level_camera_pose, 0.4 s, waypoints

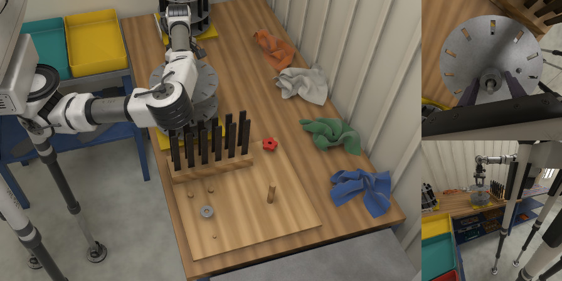R -93 951 1068, 0 100 0, -47 1 -88, 56. Base. Camera 1987, 0 77 64, 100 0 0
R477738517500600500453501412056 B500500500

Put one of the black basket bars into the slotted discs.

R476719511500600501477501403024
